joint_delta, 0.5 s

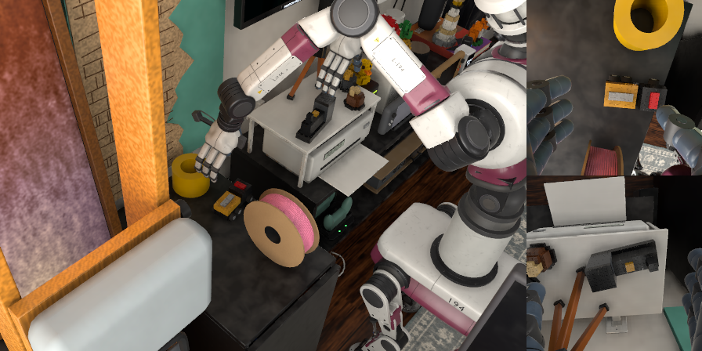R joints 151 -5 51 88 -36 -62 -28, 528 61 324, 0 0 -100, 0 100 0, 126, tips 0 -75 145, 23 74 147, 0 74 147, -23 74 147. L joints 140 -1 -37 95 59 -39 34, 613 454 199, 20 3 -98, 20 -98 1, 78, tips 0 49 145, 23 -47 147, 0 -47 147, -23 -47 147. Torso joints 129. Camera -121 1204 1206, 43 -56 -71, -74 -67 8

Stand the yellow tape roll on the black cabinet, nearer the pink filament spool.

R497499499498500500499500 L368548552329617606566501t500500500i500500500m500500500r500500500 T501
